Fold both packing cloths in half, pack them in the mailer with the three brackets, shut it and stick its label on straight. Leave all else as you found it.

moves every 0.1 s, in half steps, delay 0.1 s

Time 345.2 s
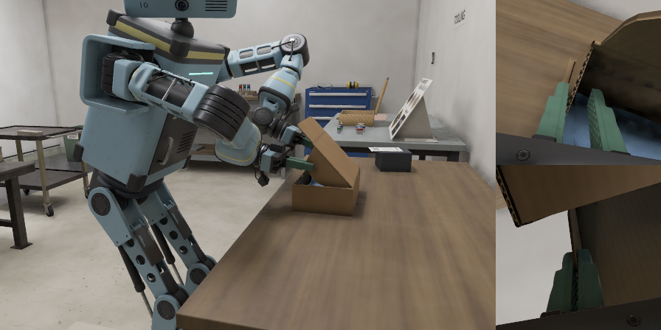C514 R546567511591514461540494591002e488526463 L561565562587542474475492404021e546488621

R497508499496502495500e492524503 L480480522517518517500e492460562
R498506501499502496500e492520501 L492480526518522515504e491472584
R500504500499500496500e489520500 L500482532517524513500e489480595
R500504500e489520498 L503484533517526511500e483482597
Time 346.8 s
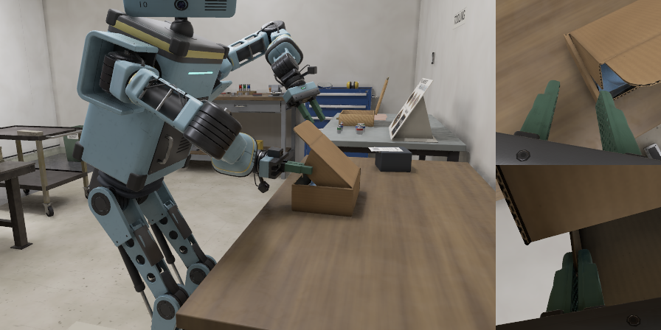C514 R545568511592507461540494592002e484534462 L560544575543581460416520449038e531470668

L497470480520526504500e508496480
L495470474520528504504e512498475
L493472468518528504500e516500467
L494476466518526504504e519502464
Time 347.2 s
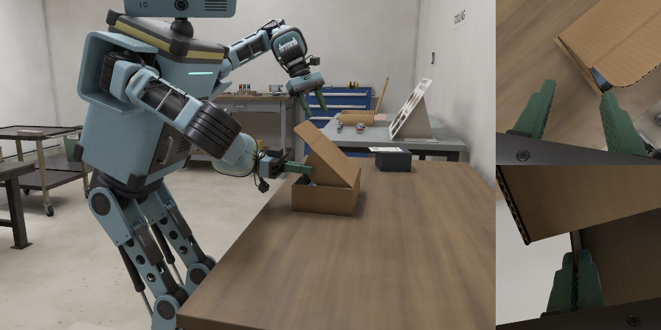C514 R545568511592507461540494592002e484534462 L559537571534587464408523470046e532469665

L494480464518526504500
L494486460520526504503
L493494456520526504500
L494500453519526506500
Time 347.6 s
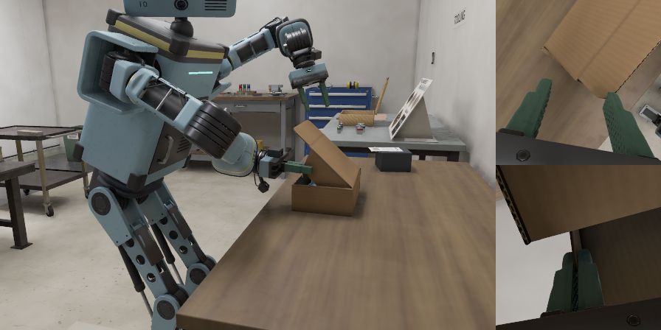C514 R545568511592507461540494592002e484534462 L557533563525593472403523492053e536468654

L496504446520524508500
L499506437520524508504
L497508431520524508500
L496512429520524508500
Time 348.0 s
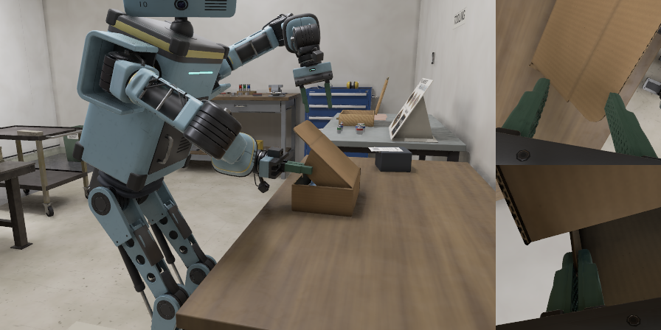C514 R545568511592507461540494592002e484534462 L556533552515597482402518513057e539468637

L493522432519522506500
L493530437517520505500
L496530451512514504500e492516429
L498526469507508502504e494512451
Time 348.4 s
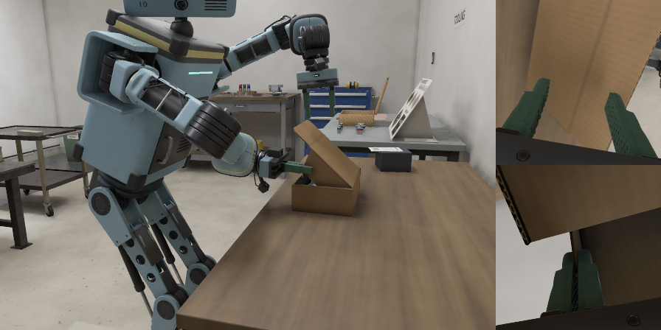C514 R545568511592507461540494592002e484534462 L555538537508600495406509532057e540472616

L499514485503504501500
L501506496500502500497
hold
hold
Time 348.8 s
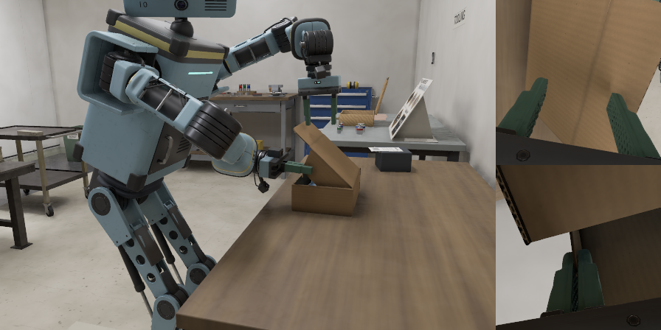C514 R545568511592507461540494592002e484534462 L554541532506600498407507536060e539474609

hold
hold
L496502501
L492506501
L490512501500498500500
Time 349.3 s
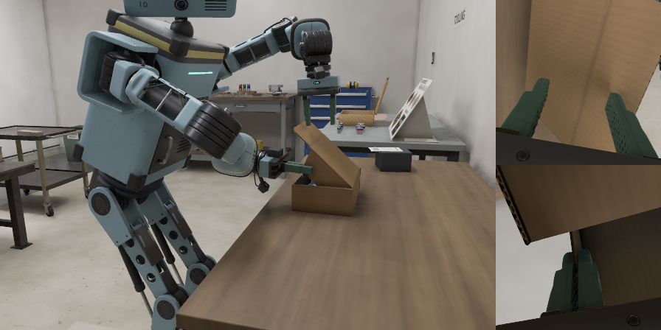C514 R545568511592507461540494592002e484534462 L554542533507600498407507536057e539474609

L488516502500498500504
L487516505501500502500
L487518505501500504500
L488520502501500504500
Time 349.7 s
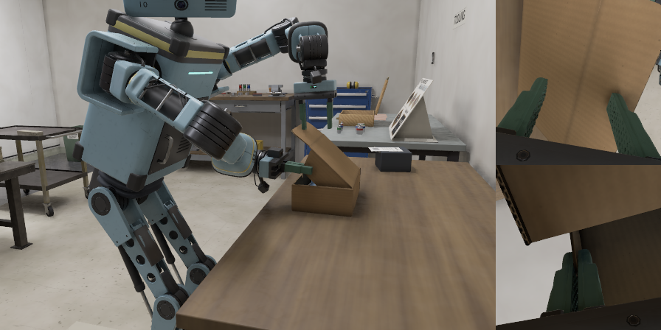C514 R545569511592507461540494592002e484534462 L551545533506600498407507535061e539475610

L490522501501500504500
L492526501501500504500
L494530500501500504500
L497530499501500504503
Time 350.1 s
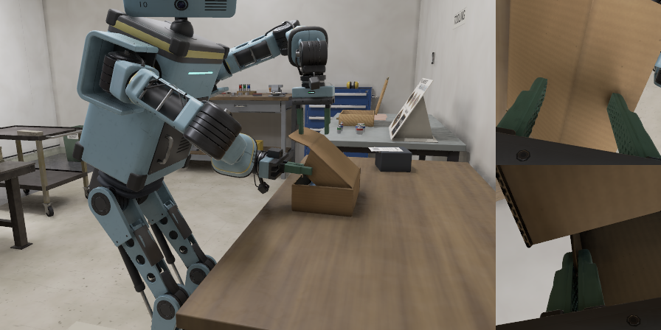C514 R545569511592507461540494592002e484535462 L549549534503600499406503535062e540477610

L500528500
L502528499501500502496
R500496500 L506528498501500502500
L511528494501500502500
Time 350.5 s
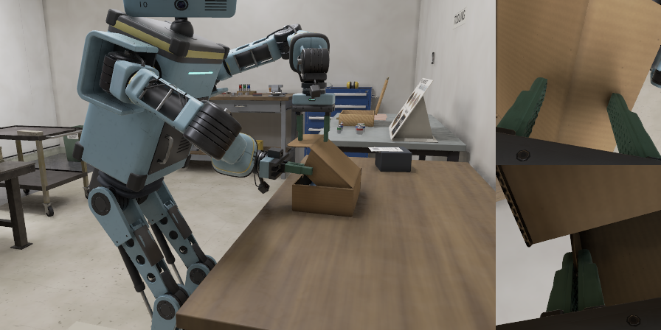C514 R545569510591508460540494591002e484534462 L549553534500600500406500535061e541480609

L511526494501500504500
L511522496
L509516497
L508510497
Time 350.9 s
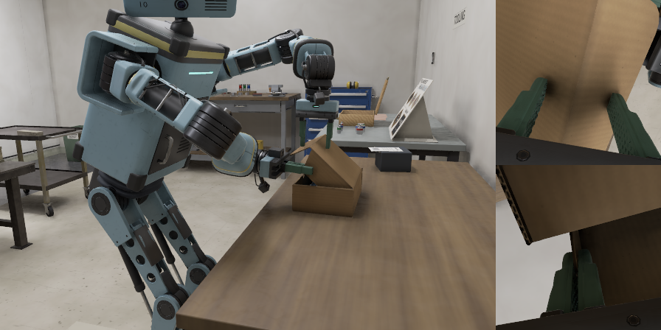C514 R545569510591508460540494591002e484534462 L551558533497600501407497535061e541484607

hold
hold
L501506497499500496495
L501508497498502494493
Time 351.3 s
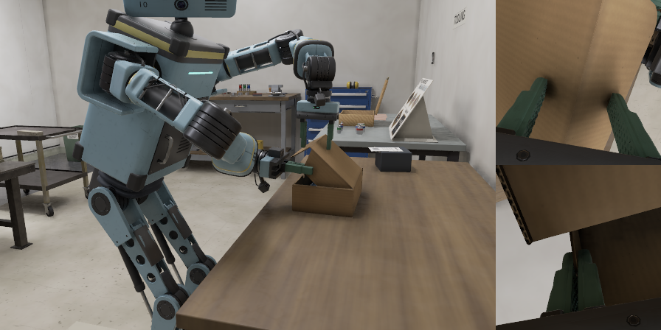C514 R545569510591508460540494591002e484534462 L551558533498600501407497535061e541485606

L501508497497502492500
L501508497495500493494
L501508497495500491500
L499508498497500491500
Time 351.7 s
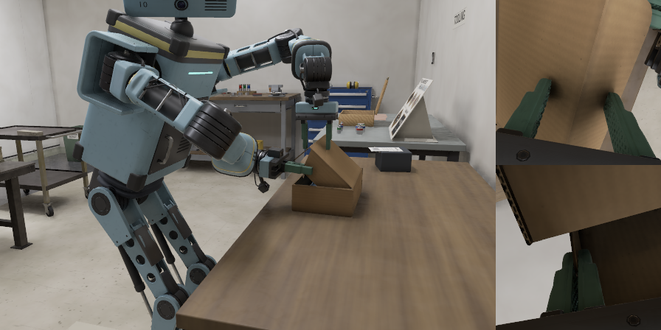C514 R545569510591508460541494591002e484534462 L552559533503600499407503536054e541484607

L499508498498500494500
L501508497499500496500
hold
hold
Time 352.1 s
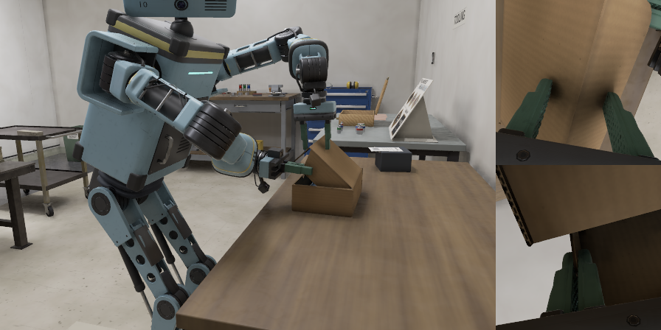C514 R545569510591507460541494591002e484534462 L551559533507600498407507536052e541482608

R501498502500500500515
R501498502500500500513
hold
R501498502
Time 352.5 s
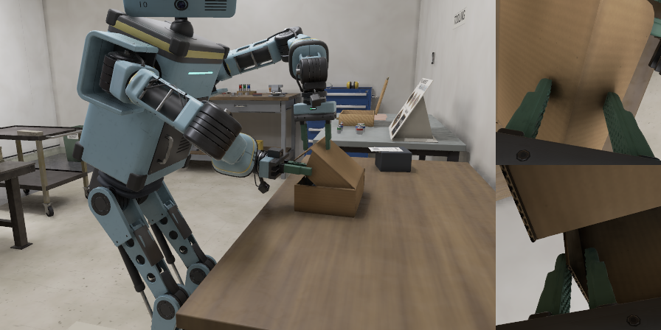C514 R545569510591507460541494591015e484535462 L552559533507600498407507536053e541482608

hold
hold
R486500507e489516498
R470500511501500502500e479532495
R457500504503500508500e469532485 L502506499
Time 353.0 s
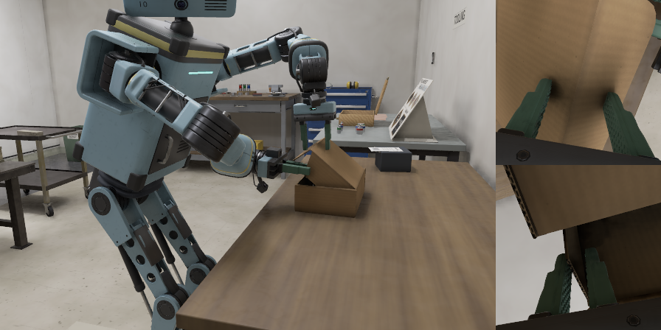C514 R543568511591507460540494591016e483536462 L551559533507600498407507536053e541482608

R452500491503500514500e460522471
R462498471500494519500
R475500458498488524503 L502504499499500498500
R508500510500504494500e512508517 L500500500500500500500
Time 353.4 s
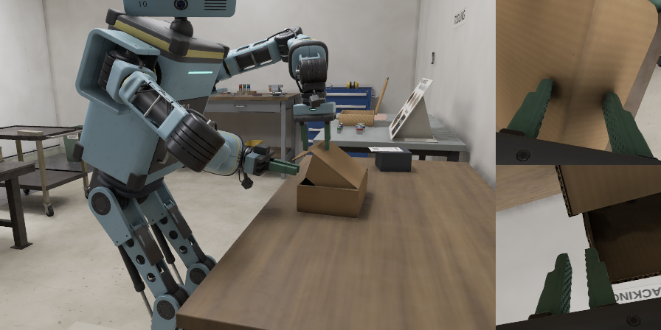C514 R534568508591518463538498592016e475539456 L551559533507600497407507536052e541482608

R518502532503510484495
R508502523502504493500
hold
hold
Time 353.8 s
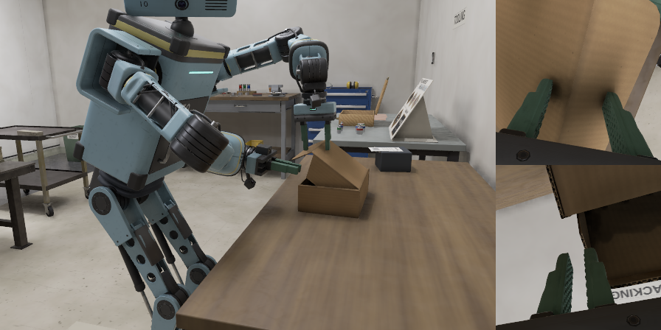C514 R536568511591514460541496591014e476540458 L552559533507600497407507536051e541482608

hold
hold
R497500484502498506495
R489498468504494511500
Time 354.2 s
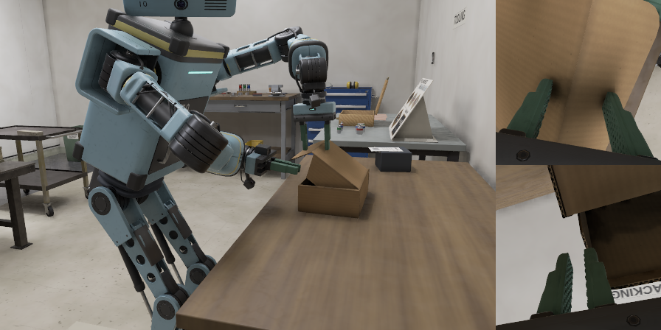C514 R536568510591515461540496591014e476540458 L551559533507600497407507536051e541482608

R486494454505490520500
R487494451505488526503e450444435
R494494453505484528500e447436438
R501496460507482527500e444436443
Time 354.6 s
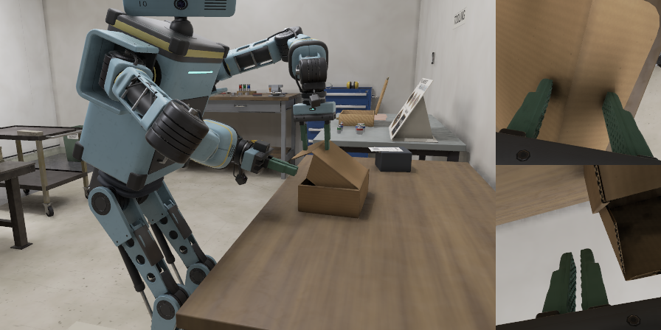C514 R533567501590530469533498594010e467532447 L551559533507600498407507536052e541482608

R511496464507482525500
R519494470507480525500
R522494479507480527500
R525492487507482527500
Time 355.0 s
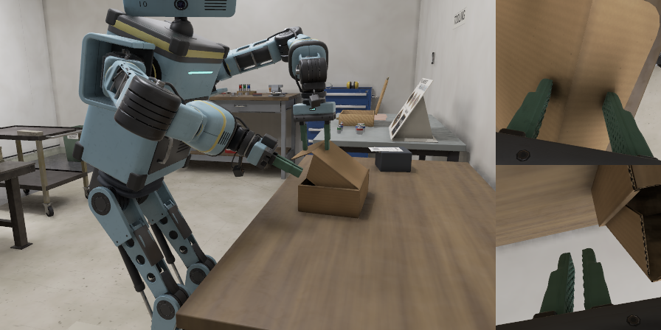C514 R536566493586549483520498598010e456520437 L551559533507600498407507536052e541482608

R527492493505482528503
R530490494505482528500
R532488495505482528495e511448502
R535490496507484527500e520448508
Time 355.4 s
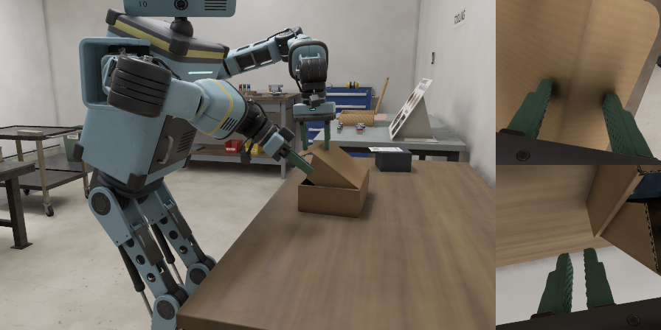C514 R542564492576565497507497600013e454510435 L551559533507600498407507536052e541482608

R537492498508484529500
R537494498506482530500 L502502499
R542496498505482528500
R546500499507484527497
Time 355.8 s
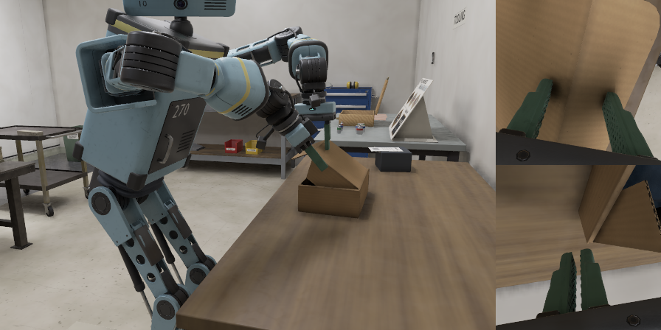C514 R550562491560579509495492600007e459499437 L551559533507600498407507536052e541482608

R555502506507484525500
R560502515506484523500
R561506523505486521500
R561510530505488520500
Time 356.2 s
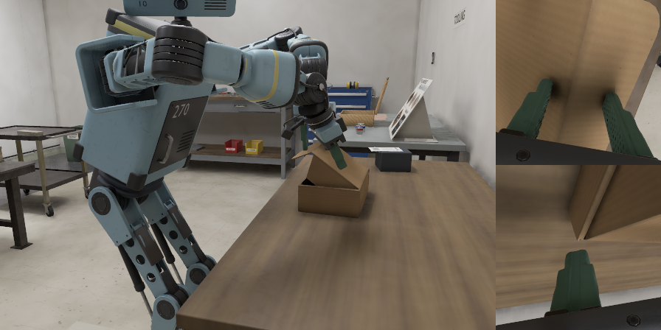C514 R562562493543588519486485598000e471496444 L551559533507600498407507536052e541482608

R561512534503488520500
R556516538503488520500
R540530543504490518500e557524567
R523542543504492511500e542526553
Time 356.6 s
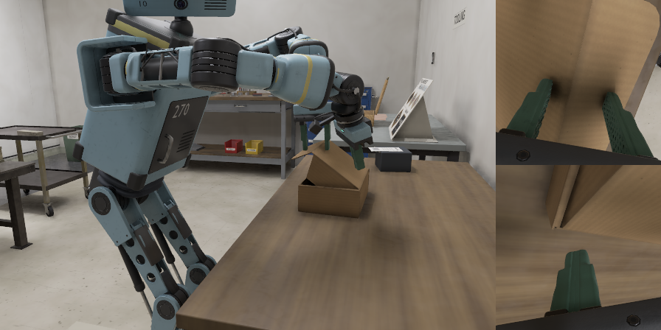C514 R575565501527593526480479596000e487501458 L551559533507600498407507536052e541482608

R512540530502496506500
R507532519501498504500
R503520508
hold
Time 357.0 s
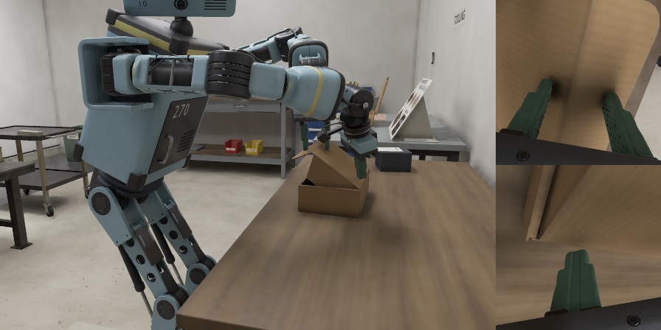C514 R577573507521594528478476595000e493506467 L551559533507600498407507536051e541482608

hold
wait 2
R500508500
R500516500
R500518500
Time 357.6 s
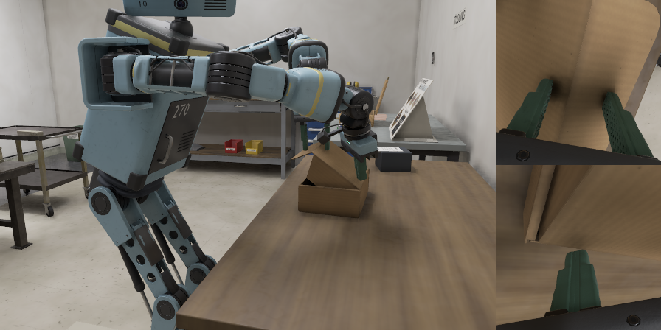C514 R577574506522593528478477595000e494507467 L551559533507600498407507536051e541482608

R502516499
R500514500
R500516500
R500514500
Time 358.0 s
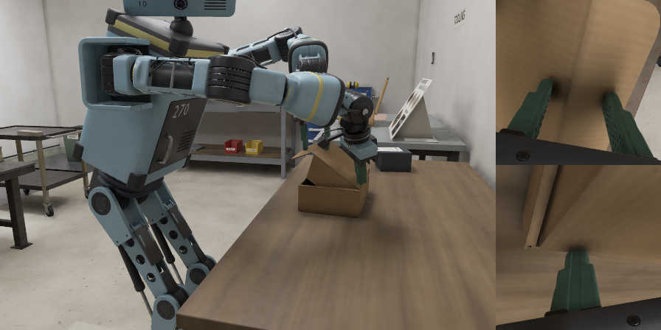C514 R577576507522593528478476595000e494509467 L551559533507600498407507536051e541482608

hold
R498512501
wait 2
L502502499499500496500
L501502497497500492500
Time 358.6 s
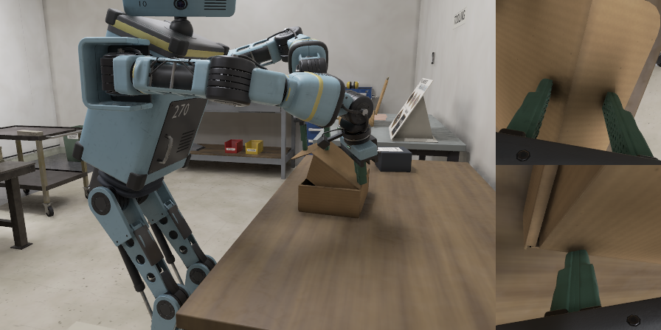C514 R577576507522593529478476595000e494509467 L551559533507600498407507536052e541482608

L503504497496500489500
L503506497493502487500
L504508499493502487500
L506508498495500485500
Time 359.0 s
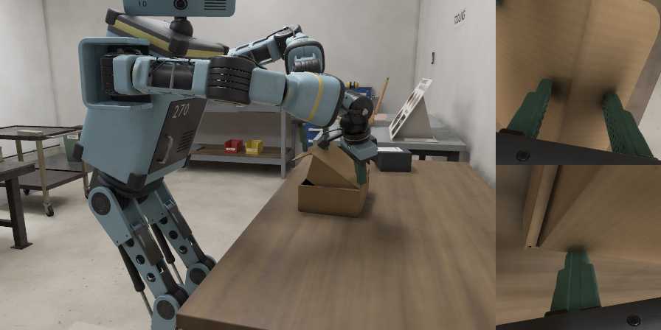C514 R577576507522593528478476595000e494509467 L551560533514599495408515536052e541481608

L508508497495500485500
L509508495495500485500
L513510495495500485500
R498512501 L515510495495500485495
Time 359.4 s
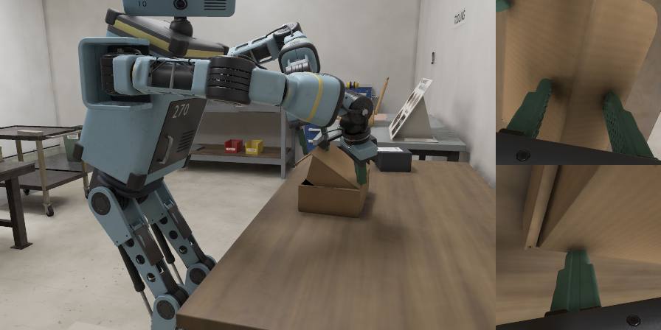C514 R577576507522593528478477595000e494509467 L552561532524597491410526536052e540479609

L515512495493500486500
R498514501 L514512493493500486493
L513512493495500485500
L511514494495500487497
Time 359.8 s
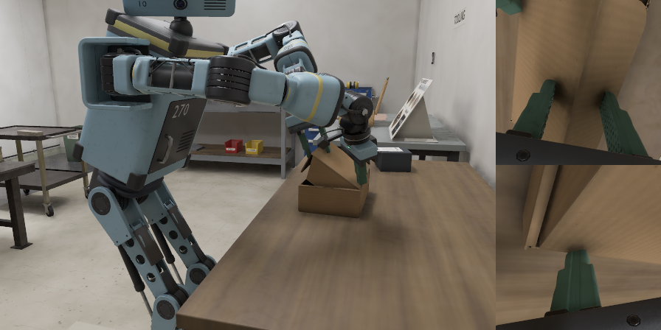C514 R577576506522593528478477595000e494509467 L554563532534593486413536534045e540478608

L509514495496500489500
L507510495497500491500
hold
L506504498
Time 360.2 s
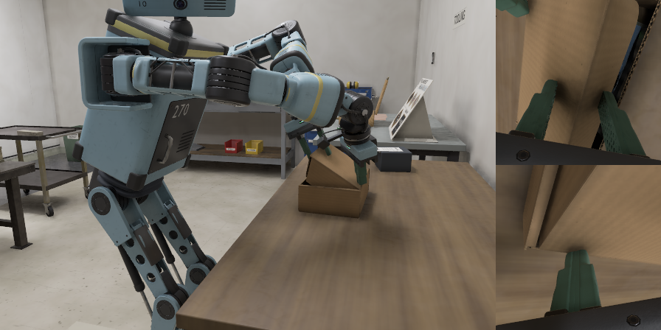C514 R577577507522593528478476595000e494509467 L554565531541590484417544534043e539478607

hold
hold
L506506498499500498500
L506508500499500496500e499500496
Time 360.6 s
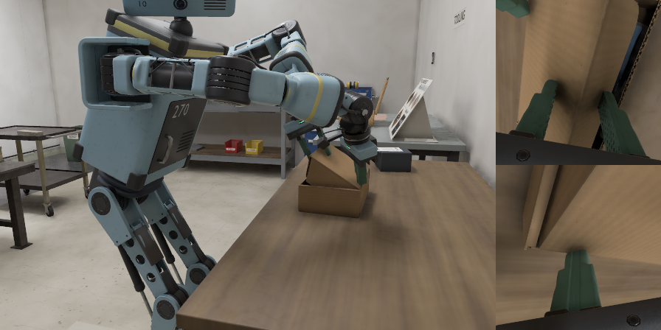C514 R577577507522593528478476595000e494509467 L555565531541590484417545534043e539478606

L503512501496500495500e499500496
L503516501495500493500e497500492
L501516502497500491500e498506488
L500516500497500491497e498506488
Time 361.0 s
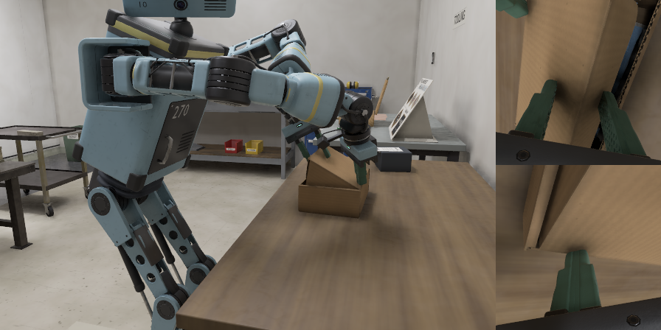C514 R577577507522593528478476595000e494509467 L554567531545587481419549533043e539478606

L501516502497498491496e498506488
L503516501497498491509e500510489
L501518502497500491500e501512491
L503516501497500491500
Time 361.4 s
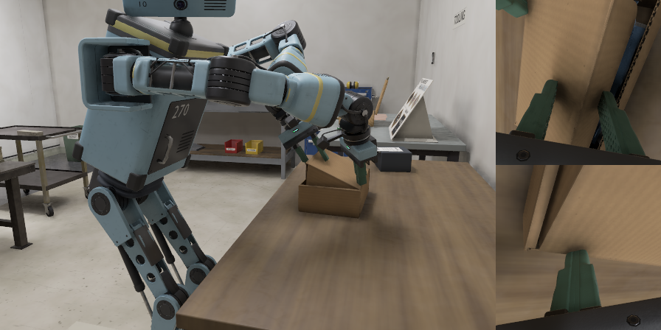C514 R577577507522593528478477595000e494509467 L553570531551583479423555531042e539479604

R498512501 L500514500497500492500
R498514501 L499508498498500494500
R498512501
hold
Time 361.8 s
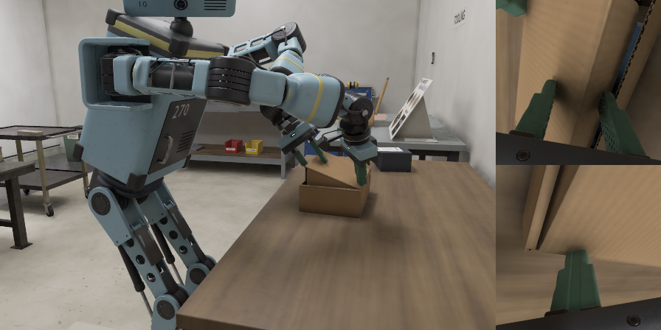C514 R577577507522593528478477595000e494509467 L553572532556580477426560530043e539480603

hold
L500502500501500504504
L498502501503500509506
L498502501505500513500
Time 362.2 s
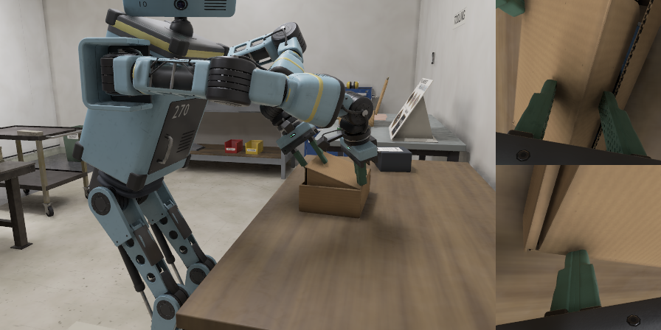C514 R577577507522593528478477595000e494509467 L553572532554581478425558530044e539480603

L496504501506502517510
L495504504508502518500
L495506504509500520515
L494504502507500521500
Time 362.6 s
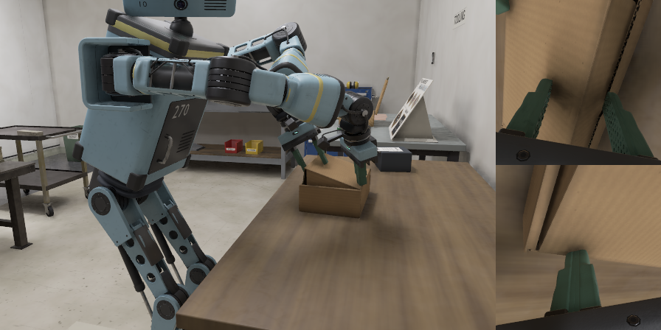C514 R577577507522593528478477595000e494509467 L552573533544588482419547534058e539480604

L494502502507500519500
L494504502507500519500
L492506503508500518500
L492506503508500518503
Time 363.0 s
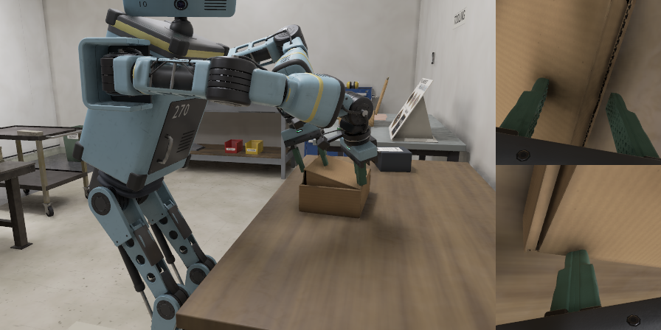C514 R577577507522593528478477595000e494509467 L550573533531594487413533536059e541482606

L494508502507500521500
L496512501507500521500
R500512500 L497516503507500519500
L499520503507500514500
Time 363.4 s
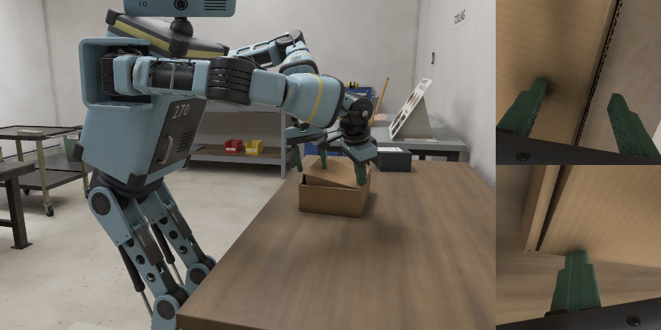C514 R577577507522593528478477595000e494509467 L549575534517598493409518538062e542485607

L501522502507500513500
L502518499503500509500
R499510498 L502514499
L503508501501500502500
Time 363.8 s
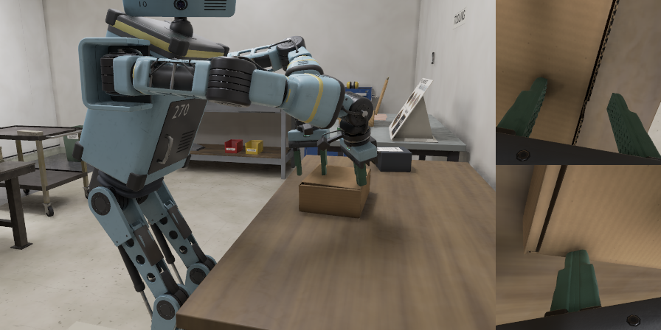C514 R577577507522593528478477595000e494509467 L549578534509600496408509538061e542490606

R500512500
hold
hold
L502504499
L502506499e497496492
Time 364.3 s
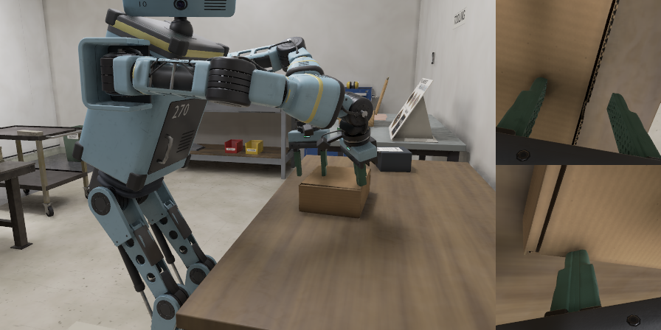C514 R577578507522593528478477595000e494509467 L549578534508600496408509538062e543491606

L502508499
L502508499
L502510499
L502512499
L502502499500500500500
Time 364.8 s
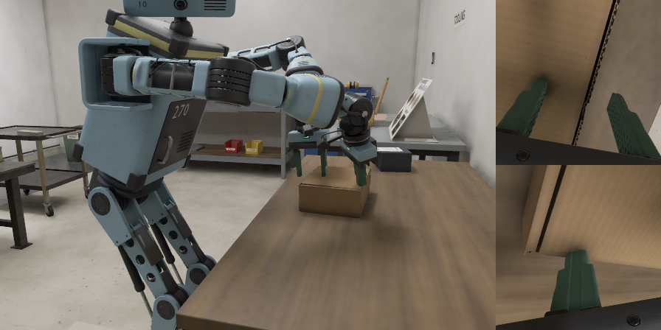C514 R577578507522593528478477595000e494510467 L549579534509600496408510538061e542490605

hold
hold
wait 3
R499510498 L502500499
R499498498 L502488499501500502500
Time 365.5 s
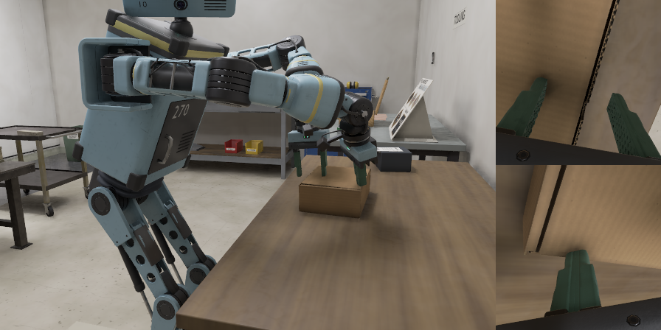C514 R577578507522593528478477595000e494510467 L549579534509600496408510538062e542490605

R499486498498498501500 L503474501501500502495
R497474499494490500500 L503464503
R496468499489480498500 L502466506500500500493
R491472499484474497500 L504468511500500500496
